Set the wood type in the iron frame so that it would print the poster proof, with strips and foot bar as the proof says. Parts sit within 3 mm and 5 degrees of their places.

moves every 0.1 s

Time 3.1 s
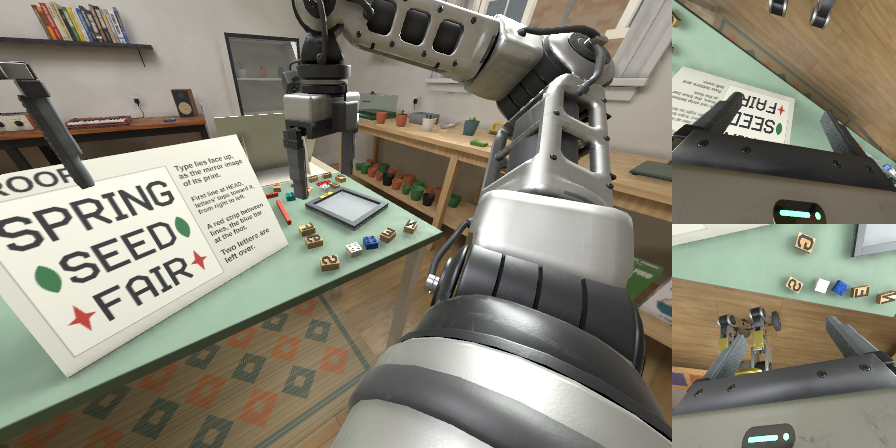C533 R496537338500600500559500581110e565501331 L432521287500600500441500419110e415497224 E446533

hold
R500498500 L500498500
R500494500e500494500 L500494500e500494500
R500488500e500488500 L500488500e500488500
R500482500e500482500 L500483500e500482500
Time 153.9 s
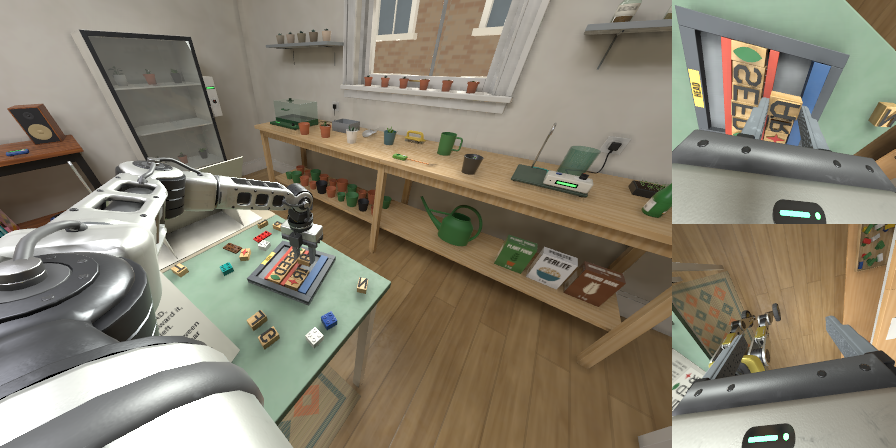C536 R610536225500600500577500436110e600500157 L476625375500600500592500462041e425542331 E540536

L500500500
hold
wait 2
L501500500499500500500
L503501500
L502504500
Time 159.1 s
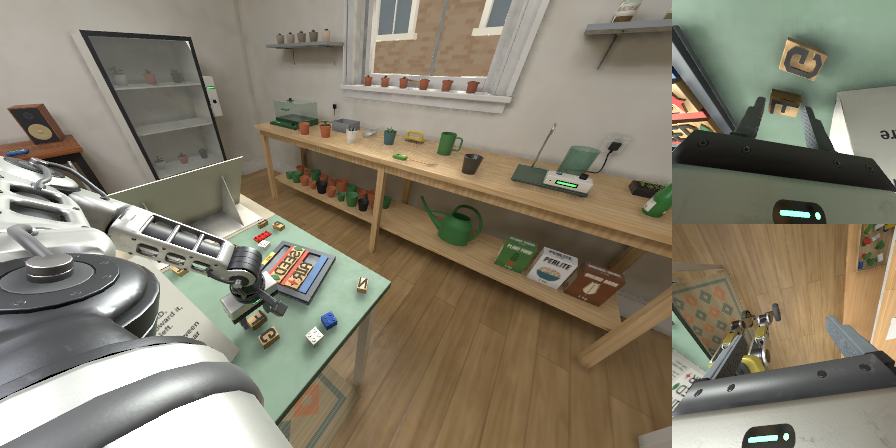C536 R610536225500600500577500436110e600500157 L449633331487599512432500427051e401534311 E540536

L500503500
hold
hold
L500500500500500500460
L500500500500500500460
L500500500500500500460
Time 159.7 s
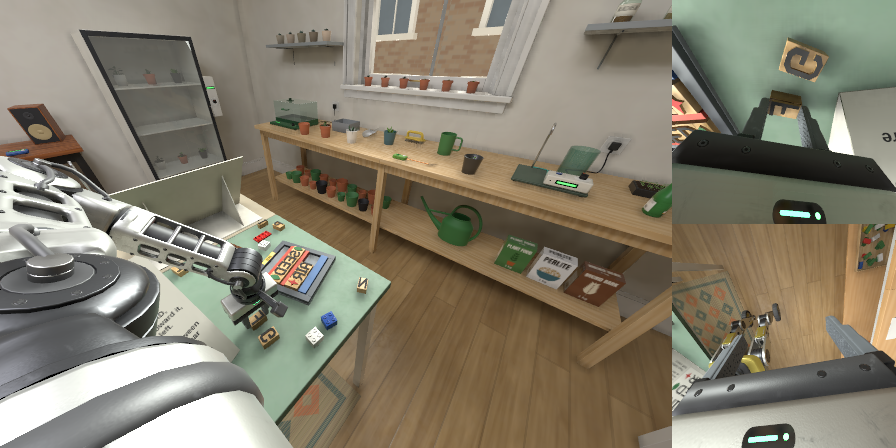C536 R610536225500600500577500436110e600500157 L449634331487599512432500427041e401534312 E540536

L500500500500500500490
L500500500500500500490
L500500500500500500490
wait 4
L500497500
L500493500
L500487500
L501483501500499500500
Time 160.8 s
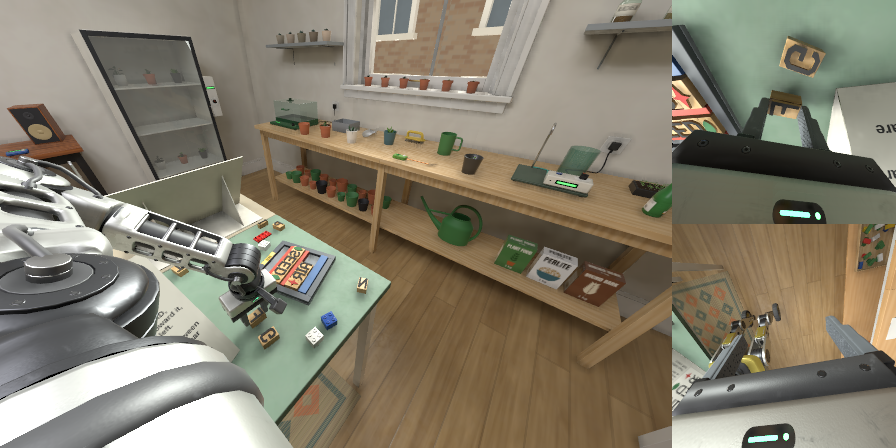C536 R610536225500600500577500436110e600500157 L449630331487599512432500426041e400533310 E540536

L502479503500497500500
L503477506500494500500
L507481513500486500500
L512486521500477500500
L517493530500468501500
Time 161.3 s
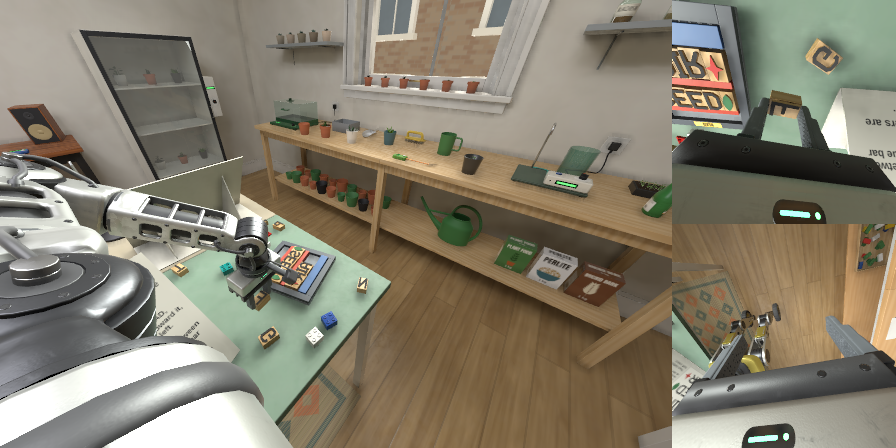C536 R610536225500600500577500436110e600500157 L453620338485599508454500411041e400533310 E540536

L521497536500461501500
L523499539500458500500
L524500540501457500500
L524501540501456500500e532507526
L524501540501456500500
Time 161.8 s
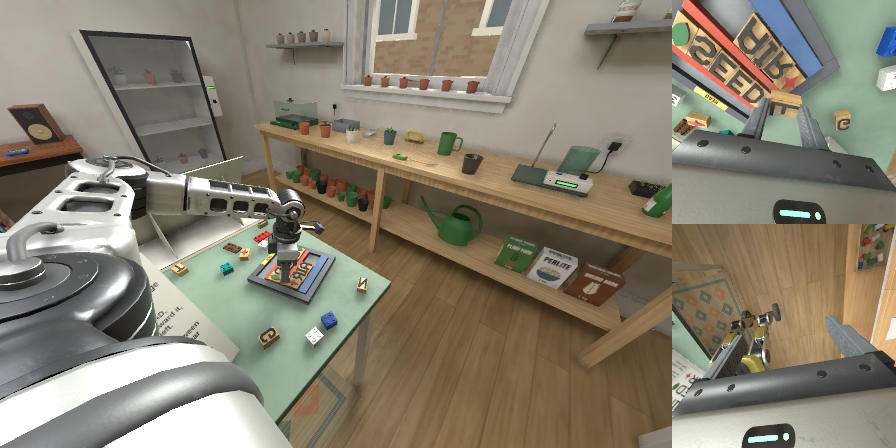C536 R610536225500600500577500436110e600500157 L465620359483598494531500405041e415539325 E540536

L524500540501456500500
L524501539500457500500
L522502537501460500500
L520503533501464500500
L515505525501472500500
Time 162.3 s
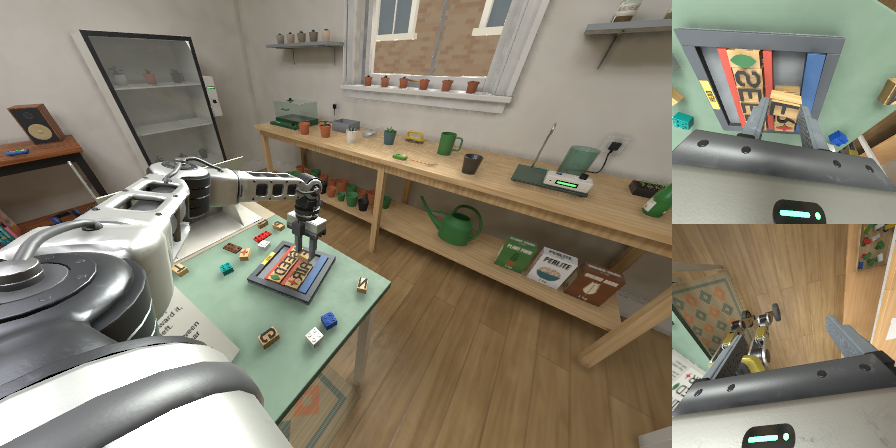C536 R610536225500600500577500436110e600500157 L477621378492598484587499450041e434544335 E540536

L510507517501481500500
L505507509501490500500
L502506504
hold
hold
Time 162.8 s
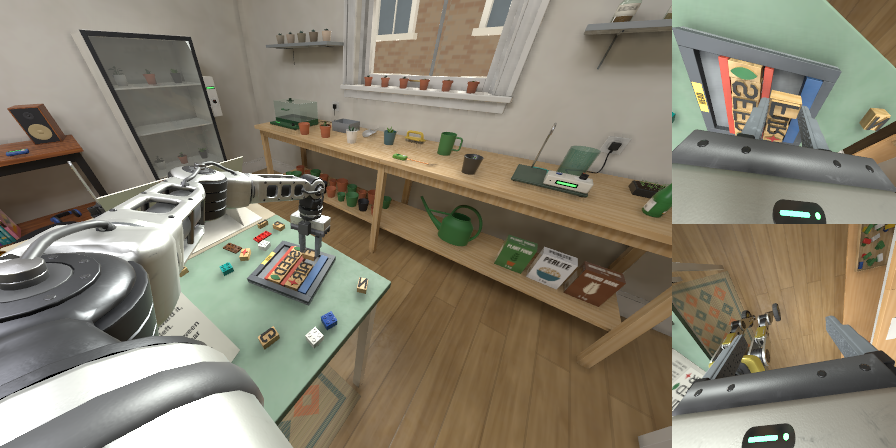C536 R610536225500600500577500436110e600500157 L479624381494598484592500462041e440546336 E540536

L500500500500500500500
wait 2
L500506500
L500511500
L499513499
L498512497
